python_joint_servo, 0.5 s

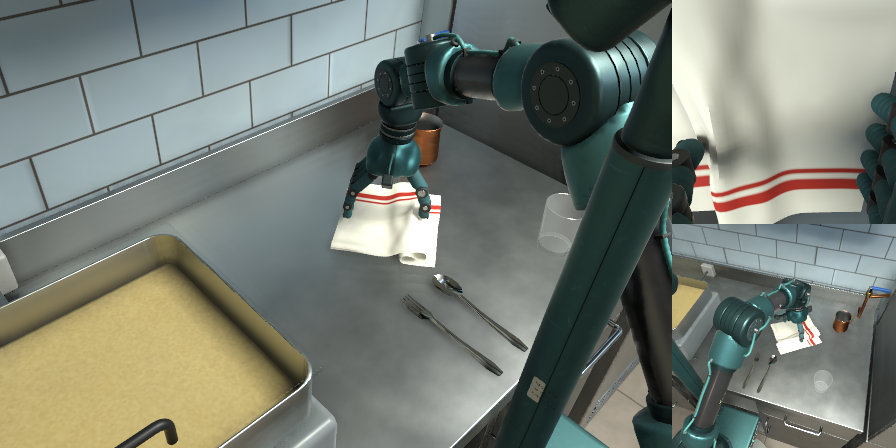R joints -74 37 83 -2 60 -52, 190 617 36, -1 2 -100, -60 80 2, 118, tips 0 -69 145, 35 67 147, 12 67 147, -12 67 147, -35 67 147. Camera -486 67 697, 54 55 -64, 73 -68 4
arm.servo_j([-1.294, 0.645, 1.443, -0.027, 1.039, -0.901])
arm.gripper.move(0.118)
arm.move_thumb(0.000, -0.069, 0.145)
arm.move_index(0.035, 0.067, 0.147)
arm.move_middle(0.012, 0.067, 0.147)
arm.move_ring(-0.012, 0.067, 0.147)
arm.move_little(-0.035, 0.067, 0.147)

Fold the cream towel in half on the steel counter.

arm.servo_j([-1.319, 0.655, 1.381, -0.033, 1.090, -0.869])
arm.gripper.move(0.086)
arm.move_thumb(0.000, -0.056, 0.144)
arm.move_index(0.035, 0.046, 0.146)
arm.move_middle(0.012, 0.046, 0.147)
arm.move_ring(-0.012, 0.046, 0.146)
arm.move_little(-0.035, 0.046, 0.147)
